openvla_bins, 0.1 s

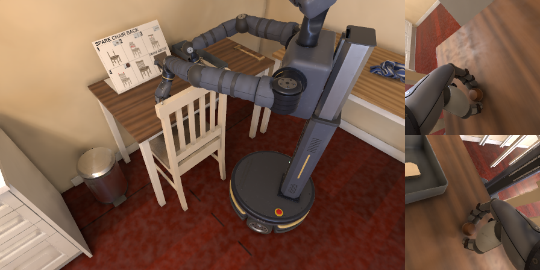R -2 -315 1450, -17 63 76, 95 32 -5, 37, tips 15 20 124, 24 73 125, 7 72 125, -10 40 65, -22 39 60. L -204 -184 1336, 16 55 82, 64 -69 34, 37, tips 15 -20 124, 24 -72 126, 7 -72 126, -10 -40 66, -22 -39 59. Base. Camera 1641, -2 -67 -74

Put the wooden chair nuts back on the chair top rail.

128 128 128 128 128 128 49 128 130 128 128 124 128 128 124 128 128 128 128 128 128 128 128 128 128 128 128 128 46 128 125 128 128 132 128 128 132 128 128 128 128 128 128 128 128 128 128
